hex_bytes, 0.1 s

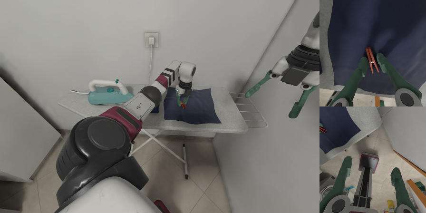R 329 243 264, 0 100 0, 66 0 -75, 100. L 133 488 529, 0 100 0, 91 0 42, 23. Camera 1386, 0 70 71, 100 0 0

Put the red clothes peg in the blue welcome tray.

800800800800800800000800800800800800800E56
